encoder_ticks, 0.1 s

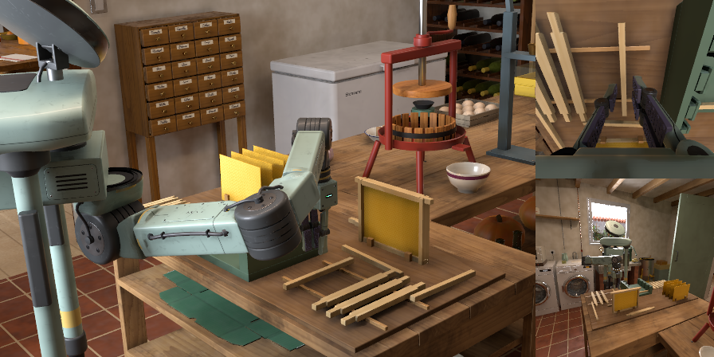R joints 47 100 -76 114 -75 98 -137, 647 89 917, 0 1 -100, -46 89 1, 24. Torso joints 614. Base. Camera 314 -1436 1583, 14 94 -31, 98 -17 -5
2578,3183,1180,3348,1194,3163,485,24,614,0,0,2048

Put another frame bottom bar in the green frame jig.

2586,3168,1161,3360,1168,3151,465,24,614,0,0,2048
